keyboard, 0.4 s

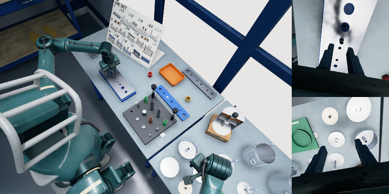R 217 752 59, 0 100 0, -60 0 80, 62. L -208 883 653, 0 100 0, 81 0 58, 29. Base. Camera 1808, 0 88 48, 100 -1 0

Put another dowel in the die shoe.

L> d48 r27 s80 e7
